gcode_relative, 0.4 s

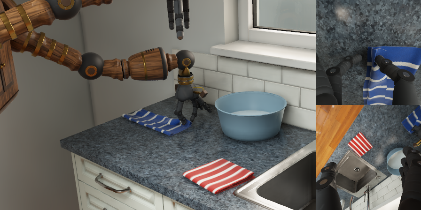R 686 31 445, 0 0 -100, 0 100 0, 126, tips 0 -75 145, 23 74 147, 0 74 147, -23 74 147. L 698 382 26, 0 0 -100, -72 -69 0, 25, tips 0 22 145, 23 -101 131, 0 -21 147, -23 -102 129. Camera 682 -1374 718, -5 94 -34, 100 3 -8

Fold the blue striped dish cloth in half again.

T2 G91 G1 X13.0 Y12.1 Z4.8 A0.0 B0.0 C0.0 S26.2
T2 M100 (index) 0.0 -0.4 -1.0
